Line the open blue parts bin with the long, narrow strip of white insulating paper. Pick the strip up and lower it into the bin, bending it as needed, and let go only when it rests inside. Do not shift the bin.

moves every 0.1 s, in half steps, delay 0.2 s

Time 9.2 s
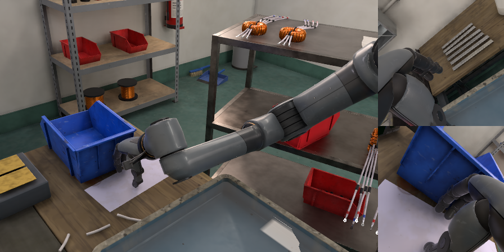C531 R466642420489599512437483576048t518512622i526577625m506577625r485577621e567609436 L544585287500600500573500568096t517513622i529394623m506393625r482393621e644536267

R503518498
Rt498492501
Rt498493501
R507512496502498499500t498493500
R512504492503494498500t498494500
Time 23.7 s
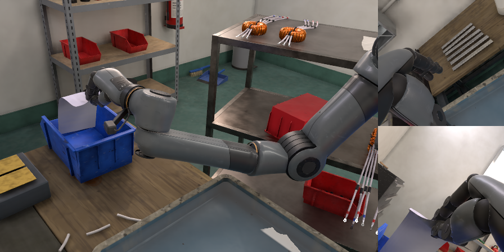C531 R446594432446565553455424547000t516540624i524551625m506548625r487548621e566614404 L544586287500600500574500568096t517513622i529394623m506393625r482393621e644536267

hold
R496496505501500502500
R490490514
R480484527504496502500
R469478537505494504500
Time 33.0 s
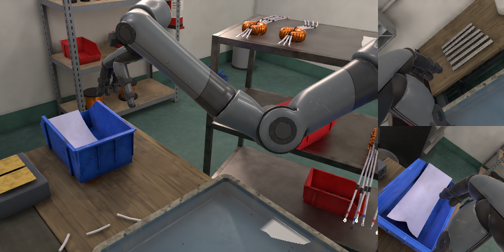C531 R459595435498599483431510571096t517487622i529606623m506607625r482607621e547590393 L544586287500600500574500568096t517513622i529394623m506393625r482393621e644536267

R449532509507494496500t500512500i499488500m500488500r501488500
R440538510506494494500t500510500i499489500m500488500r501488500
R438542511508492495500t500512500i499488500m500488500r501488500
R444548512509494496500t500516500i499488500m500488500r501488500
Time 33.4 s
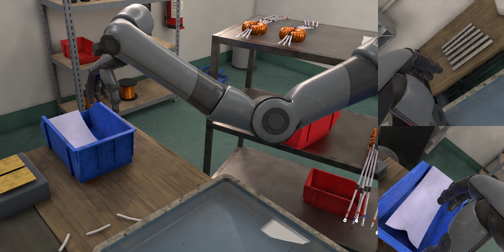C531 R450601437502599487429510569071t517506624i528592625m506594625r483593621e544587397 L544586287500600500574500568096t517513622i529394623m506393625r482393621e644536267

R452558514507494496500t500513500i499489500m500488500r501488500
R465566513t500510500i499488500m500488500r501488500
R477572508503498501500t500508500i499488500m500488500r501488500
R489576505t500509500i499488500m500488500r501488500
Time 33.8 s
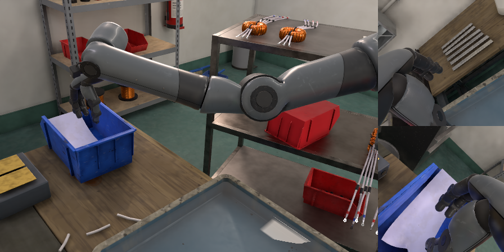C531 R439612439507599493426510566041t517521624i526578625m506579625r485578621e539578405 L544586287500600500574500568096t517513622i529394623m506393625r482393621e644536267

R497576507t500510500i499487500m500487500r501488500
R499576503t500504500i499494500m500494500r501494500
R500570500t500504499i500496499m500498499r501493500
R501558497t500501500i500497500m500497500r500498500
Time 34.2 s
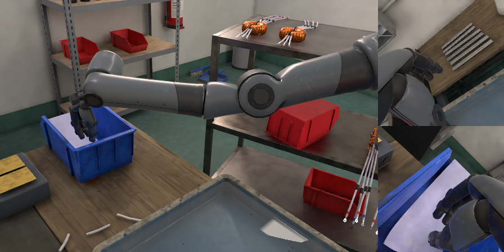C531 R437629441507600494426510566016t517531624i525563625m506564625r486564621e539578409 L544586287500600500574500568096t517513622i529394623m506393625r482393621e644536267

R502546496t500501500i500498500m500499500r500496500
R503534498t500504499i500497500m500498500
R502522496t500502500m500498500
R505510490t500502499
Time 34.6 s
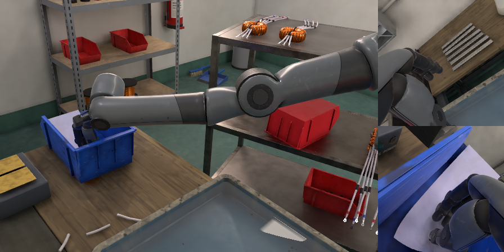C531 R437641440507600494426509566011t517533624i525560625m506561625r486559621e539578411 L544586287500600500573500568096t517513622i529394623m506393625r482393621e644536267

R513506482t500505499i500497499m500498499r500496500
R516506480t501509497i500495498m500497498r500495500
R514506481m500498499
R510502489
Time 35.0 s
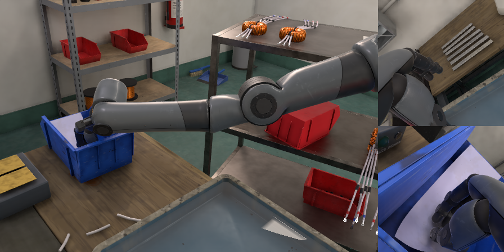C531 R438642438506600494426509566004t517537623i524557624m506559624r487557621e541583409 L544585287500600500574500568096t517513622i529394623m506393625r482393621e644536267

R507500496
hold
Rt499494502i500504502m500502501r500502500
Rt500498501i500502501m500501501r500501500
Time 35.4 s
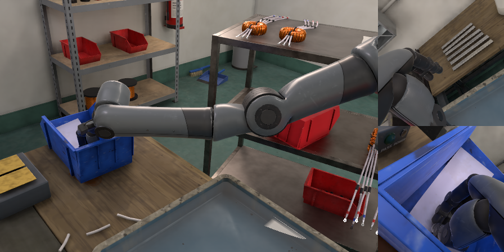C531 R440643436507600494426509566000t518542621i524554623m506557623r487553621e543588407 L544586287500600500573500568096t517513622i529394623m506393625r482393621e644536267

Rt500503499i500499500m500499500
Rt501506498r500499500
Rt500496502i500504502m500501501r500504500
hold
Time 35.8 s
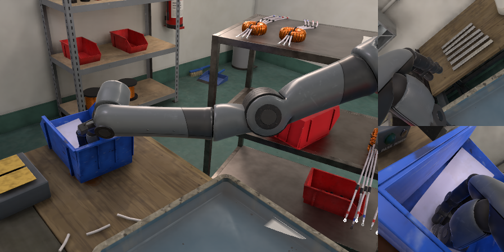C531 R440642436507600494426509566000t517541621i524555623m506557624r487554621e543588407 L544585287500600500573500568096t517513622i529394623m506393625r482393621e644536267

R500498500i500506502
R500488500
R498472501i500505501
R498446501i500500499
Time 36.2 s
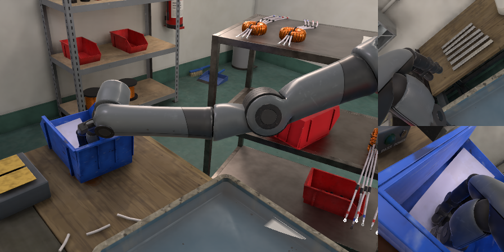C531 R440642436507600494425509566005t517536624i524558625m506558625r486558621e543587407 L544585287500600500573500568096t517513622i529394623m506393625r482393621e644536267

R498424501e491482487
R501416502i500498500e490476485
R500414500t500497500i500501500m500502500r500503500
R504412500t500491500i501507500m500508500r499508500
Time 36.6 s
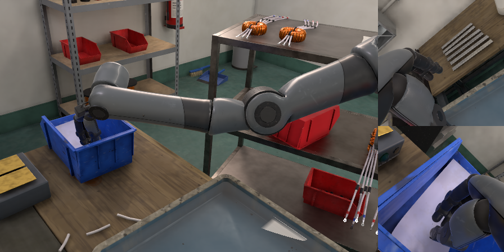C531 R440629436507600494426509566007t517536624i525559624m506558625r486558621e543586405 L544585287500600500574500568096t517513622i529394623m506393625r482393621e644536267

R512410500t500486500i501512500m500513500r499509500
R526414495t500483500i502517500m500517500r499513500
R541422493t500482500i502518500m500518500r499515500
R557438489t500481500i502518500m500518500r498520500
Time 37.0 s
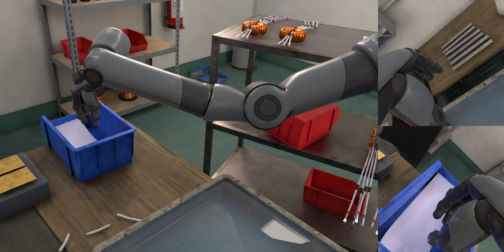C531 R442610436506600494426509566025t517526624i525568625m506568625r486566621e541581402 L544586287500600500574500568096t517513622i529394623m506393625r482393621e644536267

R566452488t500481500i502518500m500518500r499516501
R556470490t500481499i501515500m500518499r498520500
R536482493t500482498i502517499m500518500r498519500
R518494498t500486498i501513499m500514500r498517499
